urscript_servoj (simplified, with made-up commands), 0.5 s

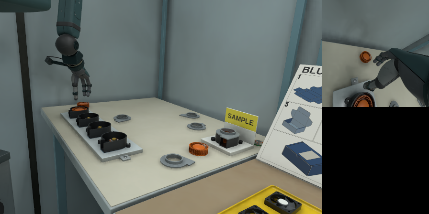R joints -9 68 125 -50 0, 452 75 76, 0 0 -100, 99 15 0, 69, tips 15 5 125, 24 89 125, 7 88 126. Torso joints 916. Base. Camera -354 -562 286, 92 31 -24, 33 -94 5
servoj([-0.1514, 1.1950, 2.1749, -0.8717, -0.0015])
rq_move(73)
set_thumb([0.015, 0.005, 0.125])
set_index([0.024, 0.089, 0.125])
set_middle([0.007, 0.088, 0.126])
set_torso([0.916])
set_base([0.000, 0.000, 0.0000])

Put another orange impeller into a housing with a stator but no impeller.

servoj([-0.2301, 1.2494, 1.9121, -0.6682, 0.0024])
rq_move(72)
set_middle([0.007, 0.089, 0.126])
set_base([0.000, 0.000, 0.0001])
